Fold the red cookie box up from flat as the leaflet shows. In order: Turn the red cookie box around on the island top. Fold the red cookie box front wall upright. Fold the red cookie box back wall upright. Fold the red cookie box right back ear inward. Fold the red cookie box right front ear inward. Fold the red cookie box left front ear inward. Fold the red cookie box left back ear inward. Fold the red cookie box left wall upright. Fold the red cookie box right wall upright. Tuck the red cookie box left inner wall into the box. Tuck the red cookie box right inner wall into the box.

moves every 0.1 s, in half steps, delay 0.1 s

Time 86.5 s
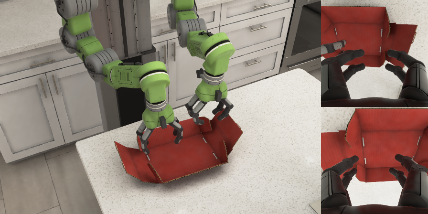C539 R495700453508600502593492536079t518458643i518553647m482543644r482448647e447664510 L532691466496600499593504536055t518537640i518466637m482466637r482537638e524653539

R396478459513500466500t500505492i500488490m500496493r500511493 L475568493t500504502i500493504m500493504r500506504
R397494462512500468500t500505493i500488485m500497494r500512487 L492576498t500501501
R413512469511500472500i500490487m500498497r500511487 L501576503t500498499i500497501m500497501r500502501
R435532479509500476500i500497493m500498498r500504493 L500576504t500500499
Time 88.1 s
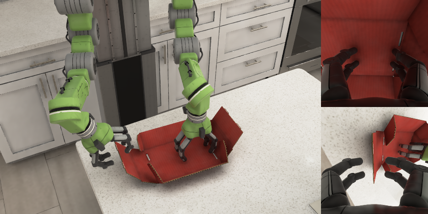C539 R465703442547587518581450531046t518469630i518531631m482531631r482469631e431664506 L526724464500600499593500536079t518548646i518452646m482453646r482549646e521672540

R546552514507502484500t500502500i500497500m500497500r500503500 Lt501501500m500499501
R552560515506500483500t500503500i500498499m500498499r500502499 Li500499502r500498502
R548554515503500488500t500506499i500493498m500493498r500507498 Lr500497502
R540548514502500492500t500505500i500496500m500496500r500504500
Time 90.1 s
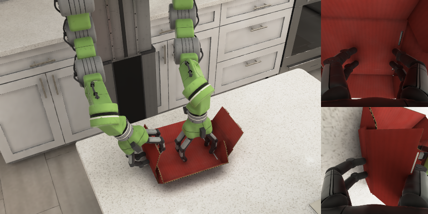C539 R490714451550585518580447530033t518475631i518525631m482524631r482476631e436673512 L526724463500600499593500536081t518548646i518452647m482451646r482548647e521672540

R553508520494500517500m500499500 L498520508502500501500
R564510523495500520500t500503499i500498500 L498526510r500498500
R542510515497500512500 Li500500501
R519504506t500505499i500498500r500504500
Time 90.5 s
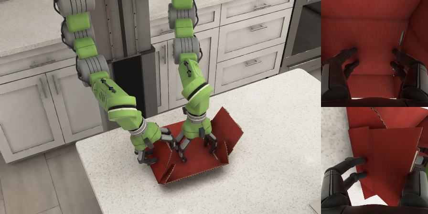C539 R498715453540590515585457532033t519474631i518523631m482523630r482474631e440672512 L526724463501600498593500536079t518548646i518453646m482453646r482550646e521672540

Rt500506499i500499500r500505499 L499526511
L499526511504502502500i500499502m500499501r500495501
Rr500505499
Rt499505499r500505499 Lt501500500
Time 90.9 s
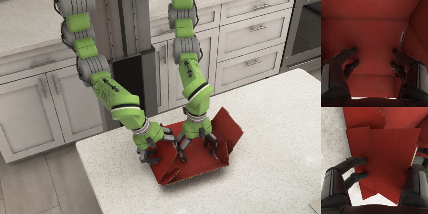C539 R498716454539591515585458532030t519476631i518522631m482523630r482476631e440673512 L526724463500600498593501536079t518548646i518453646m482453647r482550646e521672540

Li500498501m500498500r500494501
Li500498501
Rt500503499i500501500m500501501r500503499
R491484491499500502500t500499499i500505500m500504500r500499499 Li500498501
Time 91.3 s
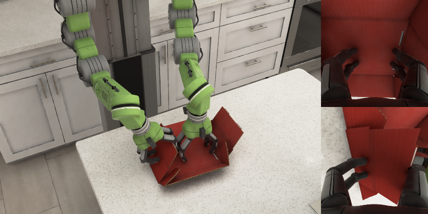C539 R498715454539591515585458532029t518478630i518522631m482523630r482477631e440673512 L526724463500600498593501536080t519548646i518453646m482452647r482549646e522672540

R461456475497500507500t500500499i500503500m500501500r500502499 Lt500499501r500494502
R441434466496500514500t500494501i500506500m500506500r500494500 Lr500494502
R436428471493500519500t500492501i500506500m500506500r500492501 Lt499501501i500498502m500499500
R448426479493500521500i500505500 L498504510t499506500i500494501m500496500r500499502
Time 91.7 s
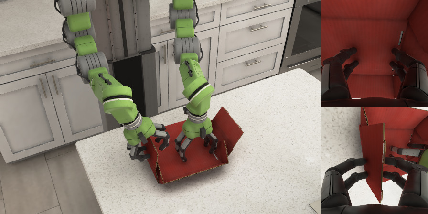C539 R489706449533594513588465533036t518475630i518527631m482526631r482475630e440668510 L526724463500600499593500536080t519547647i518451646m482451647r482548646e522672540

R466420487492500523500e508450486 L498470510t499507500i500493501r500500501e499500506
R501430503491500524500 L502434505502504501500t500504500m500498500r500502501
R540454523491500524500t500498500i500502500m500502500r500498500 L509408504500508500500t500501500i500500499r500504500
R564482534492500523500t500495506i500507508m500507508r500492508 L523406513500516500500i500502499r500504499
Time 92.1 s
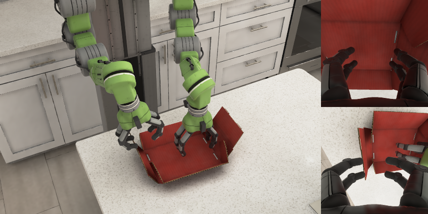C539 R484692446519598507592479534046t518469631i518531631m482531631r482470631e442658508 L526717464500600500594500534091t518553647i518445647m482448647r482547648e522670540

R569506536493500521500t500491512i500512515m500513515r500487515 L539412520499524502500
R560526532494500517500t500487514i500516514m500516514r500484514 L545430523499530502500i500501500r500502499
R546536523494500513500t500484510i500514508m500514508r500486508e530528501 L538452522500534500500e514460508
R531544514m500508503e520534500 L526470516500538500500e509472509
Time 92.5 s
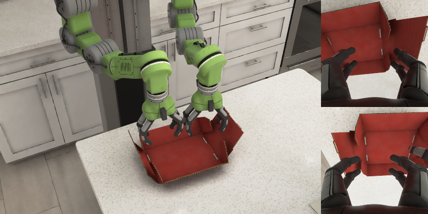C539 R499694453502600502594497534073t518457644i518546645m482546645r482454645e450656509 L534698468499600499599501515089t518552647i518447647m482448647r482551647e524661540

R517550510499500502500e506528505 L512484512500538500500
R506554507 L501492507500536500500
R503554503 L496494505497536501500
R507558503 L494498504497538501500
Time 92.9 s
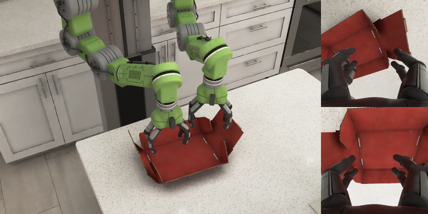C539 R502704455499600501594500534087t518448647i518552646m482552646r482448646e452662509 L537695469498600499600502491089t518552647i518448647m482448647r482552647e525658542

R510562507 L490502502500538500500
R512560508 L488502501498536499500
R515552507 L487504500497536501500m500499500r500501500
R514542508 L485504500499536502500t500506500i500494500m500494500r500506500e497498501
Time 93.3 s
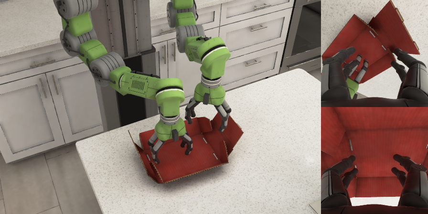C539 R505718456500600501594500535087t518448647i518552646m482552647r482448646e452669510 L535696470497600498592501460089t518552647i518448647m482448647r482552647e525660542

R512532508 L486504498499538502500t500504500i500499500m500499500r500501500e496492500
R506526505 L486506498498538499500t500505500i500495500m500495500r500505500
R501526503 L486508498498536499500t500508500i500491500m500491500r500509500
R497528503 L485510495497536501500t500514500i500485500m500485500r500515500e497504497
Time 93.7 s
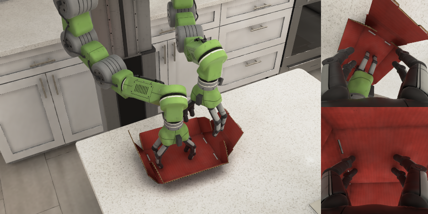C539 R507724457501600500594499535087t518448647i518551646m482551646r482447646e453672510 L531697469496600498576501436098t518557647i518444647m482444647r482556647e524660542

Rr500502501 L486516492499538502500t500515500i500484500m500484500r500516500e498500499
Ri500501501m500502501 L487520490499538502500t500511499r500511499e496502500
Rr500503502 L484522491497536501500e496506500
R497528503 L484522491497536501500m500499500e495508502
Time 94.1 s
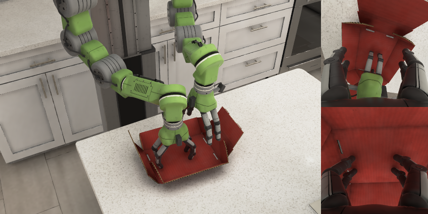C539 R507724457501600500594499535087t518448646i518551646m482551646r482446645e453672510 L528700468495600498558501419126t518573647i518427647m482427647r482573647e523661541

Rm500503501e499508502 L486522492497536501500t500499500e496514498
Rt501500500i500502501 L490516493499526502500
Rr500504502 L497508497500512500500
Rm500504500 L502502496
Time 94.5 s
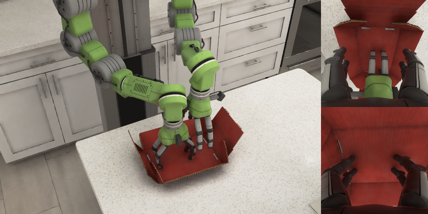C539 R507724457501600499594499535087t518448646i518551646m482551647r482447646e453672510 L525704467494600498536500407126t518574647i518426647m482426647r482574646e522663541

Ri500502501
Rr500504502
Rt499500500m500504500
hold
Ri500502501m500504500r500505502 L503502497
hold
Rm500504500
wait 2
Lt500501500
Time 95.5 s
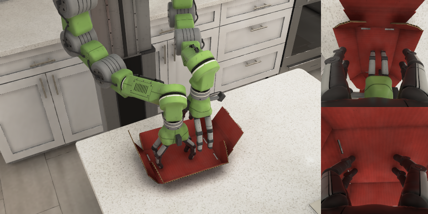C539 R507724457501600499594500535088t518448646i518552646m482553647r482447646e453672510 L525704467494600498535500406126t518574647i518426647m482426647r482574646e522663541

Ri500503501 Lt500506497i500495497m500494497r500506498
Rm500502500r500506502 Lt500515491i500485492m500485492r500515492
Lt500522485i500476486m500477486r500523486
Rm500501500 Lt500522483i500476484m500477484r500523484
Lm500484488
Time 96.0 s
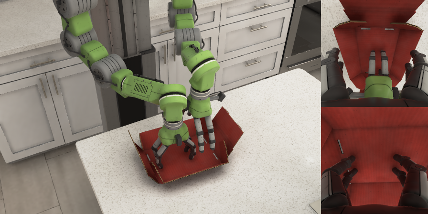C539 R507724457501600499594500535088t518448646i518552646m482554647r482447646e453672510 L525704467494600498535500406126t518592636i518408638m482410638r482590638e522663541

Rr500506502 Lt500506494
Rm500500499
hold
Rm500499500r500507502 L503504493502500501500
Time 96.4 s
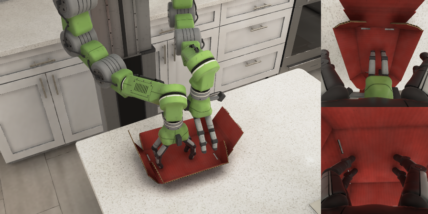C539 R507724457501600499594500535088t518448646i518552646m482554646r482447647e453672510 L525704467494600498535500406126t518601627i518398629m482398629r482601629e522663541

L511516476507500503500
L517530457513500506500
Rm500499500 L521536448515500507500
L519536454513500506500
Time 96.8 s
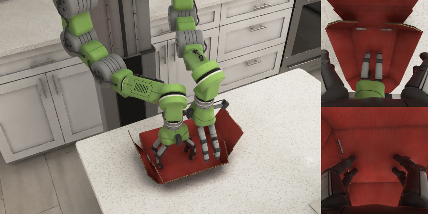C539 R507724457500600499594500535088t518448646i518552646m482553647r482447647e453672510 L527708461491599505535508407126t518601627i518397629m482398629r482601629e524662534

L512536475509500504500
L500532500505498502500
L485516544498498499500
Ri500504501r500508501 L475500570489500495500
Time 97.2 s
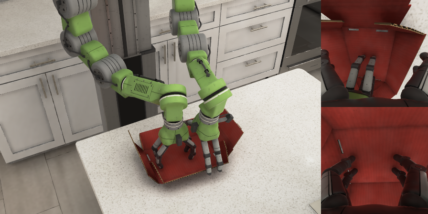C539 R507724457500600499594500535088t518448646i518552646m482552646r482447647e453672510 L529715458488599512535515408126t518601627i518397629m482398629r482601629e526661526

L477494564482500492500
L484496545477500492500
L489492530476500491500
R498528504502500501500 L492496523477500492500
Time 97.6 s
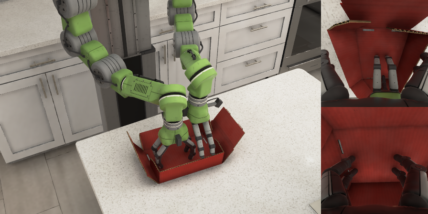C539 R507724456501600500594500535088t518448646i518552646m482552646r482448646e453672510 L524713471495600494536497407126t518601627i518397629m482398629r482601629e522668546

L498514510484500493500
Ri500503501 L504528495491502496500
L513518471500502500500
L521502450505500502500
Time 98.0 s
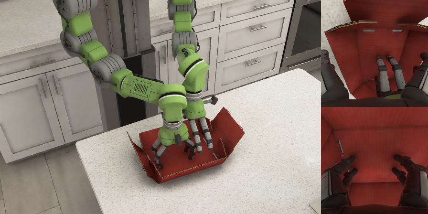C539 R507724456501600499594499535088t518448646i518553647m482552646r482448646e453672510 L523715472499599484535485407126t518601627i518397629m482398629r482601629e520675556

Rr500508502 L521496444505498502500
L520500446507498503500
Ri500502501 L515516463513500506500i500505504
R498524504t500497500i500506501m500503500r500504502 L507528485517500506500m500503502
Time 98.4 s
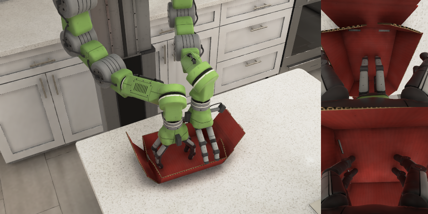C539 R507724456501600499594499535088t518448646i518552647m482552646r482448647e453672510 L527714462496600491535493407126t518601627i518394626m482396627r482601629e522670542

R495502502t500496500i500507501m500504500r500503502 L497530512i500505504
R489472499i500508501r500502502 L491526529502500501500i500504503m500502501
R480432495i500504499r500499501 L492522527
R470402493i500499499r500495499e494460493 L492524523m500499499
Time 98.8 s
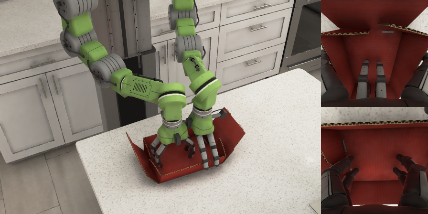C539 R506720456500600500594500535099t518444646i518559648m482556646r482450648e453671511 L527719463494600499535501406126t518601627i518398629m482400630r482603628e523669540

R465398490501500498500i500497499r500495498 Le498520510
R462400483499500497500t500506500i500499499m500496500r500498498 Lm500497498
R451414473499498497500t500511500i500495500m500490500r500506499 Lm500497498
R436430462499500497500t500512499i500490500m500487499r500511498
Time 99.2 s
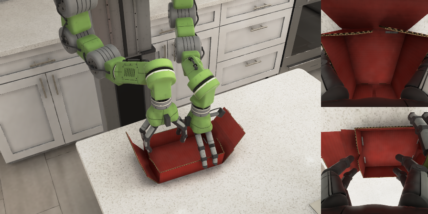C539 R498698453503600499594498535094t518447646i518557646m482554646r482446647e451662510 L526719465494600496535499406126t518601627i518399630m482399629r482604627e523672542

R420456454499500497500t500508498i500487500m500488495r500512496 Li500500501r500498502
R409480449499500497500t500504498i500488497m500487489r500513490 Li500499500
R404500454499500497500t500503497i500488491m500487486r500513486 Lr500497502
R402510460497500497500t500504495i500487485m500489489r500511488 Li500503502r500496503
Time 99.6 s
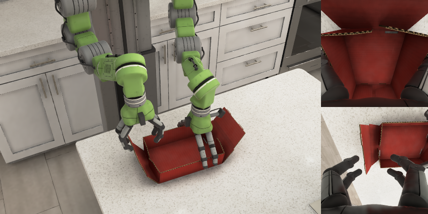C539 R480690443506600498594495535069t518458644i518543645m482537639r482462640e445656507 L526720465494600496535498406126t518601627i518395627m482397628r482605626e523672542

R402522469497500497500t500507491i500489487m500491494r500509493e467534496 Li500504503m500501501r500495504e499500497
R403534477497500497500t500511488i500490492m500498498r500503498 Li500505503
R410546485t500510490i500497497m500497499r500504499 Li500503502
R424558489498500499500t500507495i500496500r500502500e474530513 Lr500496503
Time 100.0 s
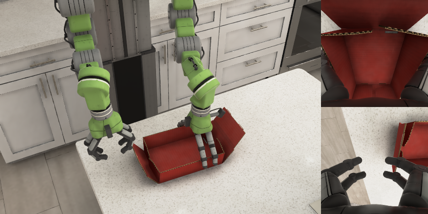C539 R459696436509600497593492535045t518468634i518529631m482528631r482472631e437662507 L526720465494600496535498406126t518601627i518399630m482397628r482603628e523672542

R451568493t500503502i500497499m500496499r500503499
R477570496t500501504i500488496m500488496r500511496 Li500499499
R494558499t500496500i500499500m500500501r500501500 Lr500496503
R500542500t500501497m500503501r500498501 Li500498499
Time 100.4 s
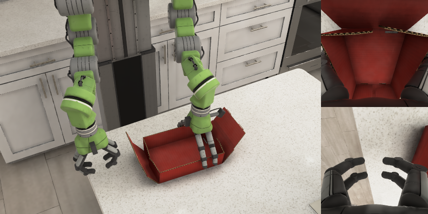C539 R450709435510599497593492536036t518472633i518525630m482523630r482476630e433670509 L526720465494600496535498406126t518601627i518400630m482398629r482603628e523672542

R501522503t500502497m500506502
R501506503 Li500498499
hold
Li500502501
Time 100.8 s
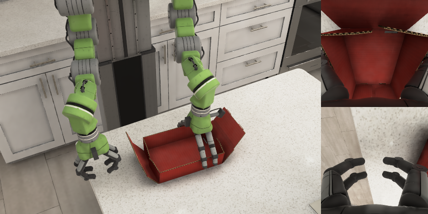C539 R450715435510599496593492536036t518473631i518525631m482526630r482474630e433673510 L526720464494600496535498407126t518601627i518396627m482397629r482602628e523672543

Li500503502
Li500503502
R499498502
R498498504
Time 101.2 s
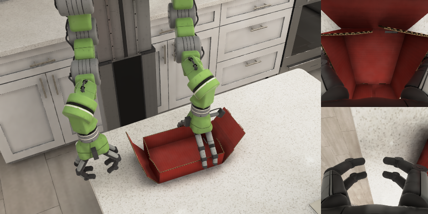C539 R450715435509599496593492535036t518473631i518526631m482526630r482474631e433673510 L526720465494600496536498407126t518601627i518399629m482397629r482602628e523672543

hold
hold
R507498503 Li500499499
R539500516503500493500 L498516508
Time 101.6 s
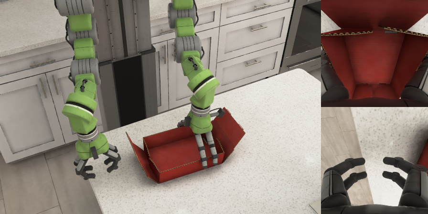C539 R450715435509599496593492535036t518473631i518526631m482526630r482474631e433673511 L526720465494600496536498407126t518601627i518399629m482397629r482602628e523672543

R573502529507498485500 L498516510
R586504533508498477500 Li500498499
R584502532511498472500 L497516512
R580496532512498468500 Li500499499
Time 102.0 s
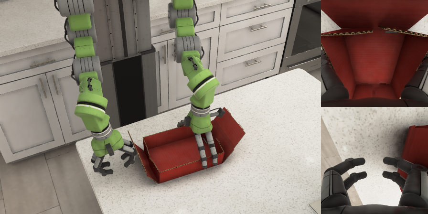C539 R465715441521598501591480536036t518474631i518526631m482526631r482474631e434673513 L526720465494600495536498407126t518601627i518396628m482397629r482602628e522672543

R576492530512498468500 L498516510506500501500
R571486528511498470500 L498514508i500502502
R567484526510498474500 Li500501501r500498502
R560492523507498479500 Li500501501m500501500
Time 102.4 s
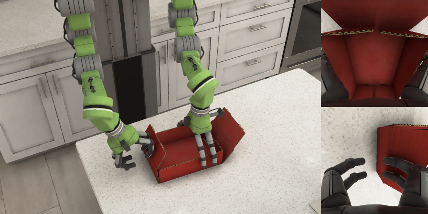C539 R482713447542590510584458534036t518474631i518526631m482526631r482474631e435672514 L526720465494600496536499407126t518601627i518396627m482397628r482601629e522672543

R550502521 Li500503502
R535512516498500504500i500502501 Lr500497502
R522520510492502518500
R513530506489502528500i500503502 Lm500498498
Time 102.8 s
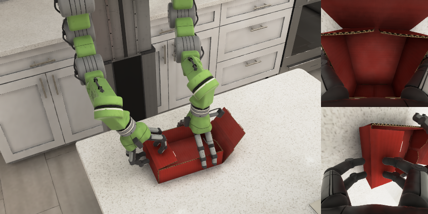C539 R491714451544589511582455534035t518473631i518524629m482526631r482474631e437673514 L526720466494600497536499407126t518601627i518399629m482400630r482602629e522672543

R505538504487502534500i500503502 Lm500497497
R497538501486504535500 Lm500496497r500499501
R494538499486504535500
R494532499486502535500 Li500499499m500495496r500500501
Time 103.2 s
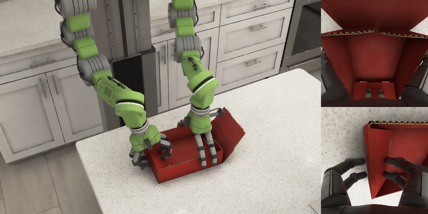C539 R491721451521598502591479535039t518474631i518529631m482527631r482474631e440674515 L526720466494600496536499407126t518601627i518399629m482399629r482601629e522672543

R494524499486502531500t500503500i500500499r500503500 Lm500499499r500500501
R494512499491502520500t500506500r500505500 Li500498499
R493504501t500505500i500499499 Lr500496503
Rr500505500 Li500499499r500494504
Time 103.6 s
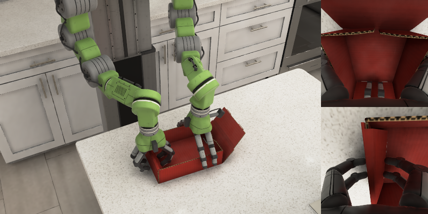C539 R490726450503600494594499535035t518477631i518529630m482527631r482477631e443675515 L526720466494600497536500407126t518601627i518397628m482398629r482606626e522672543

R496500500t500501500i500499500m500499500r500505500 Lr500494505
Rt500501500i500500501r500505500 Li500502502r500496503
R496500500t500501500i500500501m500499500r500505500 Li500501501
Rt500502500i500499500m500499500r500505500
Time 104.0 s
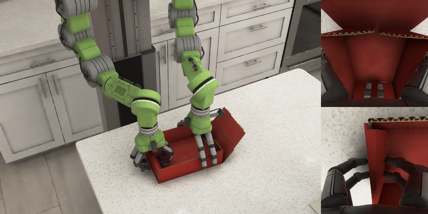C539 R489726450503600494594499535034t518479631i518529631m482528631r482482631e443675516 L526721465494600497536499407126t518601627i518397628m482398629r482603628e522672543

Ri500499499r500505500
Rt500502500r500505500 Li500503502
Rt500502500r500505500
Rr500500499 Li500503502
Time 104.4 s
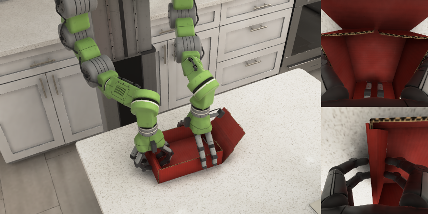C539 R489726450503600494594499535032t518481631i518529631m482528631r482488631e443675516 L526721465494600497536499407126t518601627i518397628m482398629r482601629e522672543

Rt500502500r500499500
Ri500499500 Lr500498501
Rt500502500 Li500499500r500499501
Rm500499500 Li500499499
Rt500502500
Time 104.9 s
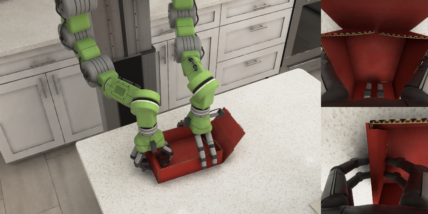C539 R489726450503600494594499535029t518484631i518529631m482528631r482487631e443675516 L526721465494600497536500407126t518601627i518397628m482398629r482601629e522672543

Lm500499500r500499501
hold
Rt500501500
Li500499499
Rt500498499i500497499m500496498r500503498 Li500498499m500502501
Rt500502497i500489496m500488495r500510494
Rt500508494i500480492m500480491r500518489 Li500499499m500502501
Rt500512492i500476488m500476487r500522485
